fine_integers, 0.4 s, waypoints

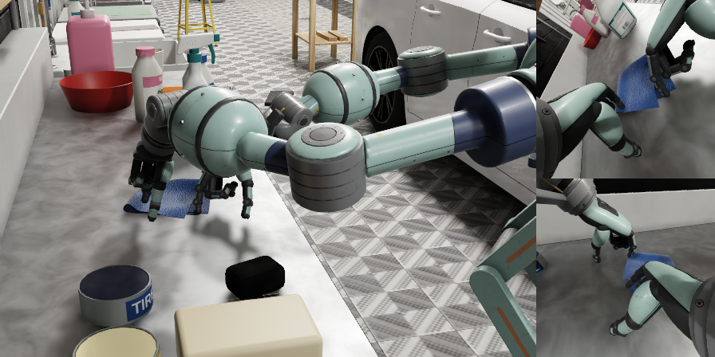R 590 294 916, -18 53 -83, 97 25 -5, 53, tips 15 0 124, 16 93 126, 7 44 74, -10 40 66. L 684 381 937, 12 25 -96, -76 64 7, 53, tips 15 0 124, 15 -93 125, 6 -44 74, -10 -40 66. Camera -75 1180 1419, 50 -78 -37, -85 -53 -1
58955,29360,91565,-16215,-20518,-4309,5323,1542,1,12440,1578,9292,12561,651,4357,7376,-994,3987,6608,68377,38119,93705,-12200,26454,2597,5321,1483,-13,12437,1511,-9295,12512,610,-4373,7439,-990,-4022,6616

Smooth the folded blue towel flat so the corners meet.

58903,29372,91201,-16229,-20489,-4153,5285,1537,11,12440,1425,9318,12592,648,4279,7302,-999,3994,6614,69109,38109,92357,-12206,26459,2593,5253,1492,-70,12437,1504,-9228,12508,609,-4368,7443,-988,-4019,6658
